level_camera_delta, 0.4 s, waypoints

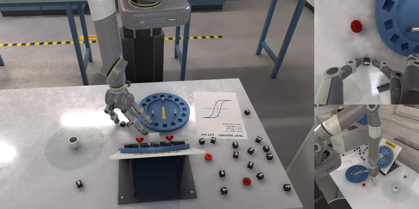R -144 833 779, 3 100 -2, 93 -3 -38, 32, tips 0 -29 176, 30 119 162, 0 26 178, -30 119 162. Base. Camera 1600, 0 69 73, 100 -1 0

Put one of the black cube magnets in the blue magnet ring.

R500500500500500500483t500510500i500506494m500491500r500506494 B500500500
